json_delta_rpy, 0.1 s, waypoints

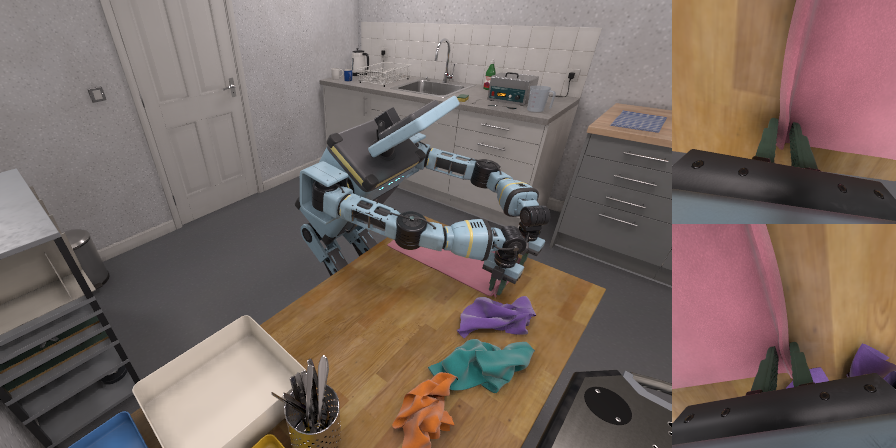R 655 -20 765, -4 0 -100, 100 0 -4, 18. L 651 171 765, -6 0 -100, -100 0 6, 18. Base. Camera 941 -1040 1651, -60 58 -54, 71 70 -4

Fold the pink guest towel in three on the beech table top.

{"right": {"position": {"x": -9.7, "y": 0.0, "z": -3.9}, "rotation": {"roll": 0.0, "pitch": 0.6, "yaw": -0.2}, "grip": 0.06}, "left": {"position": {"x": -9.4, "y": 0.2, "z": -3.8}, "rotation": {"roll": 0.0, "pitch": -0.3, "yaw": -0.2}, "grip": 0.05}, "base": {"forward": -0.1, "left": 0.1, "turn_left": 0.0}}
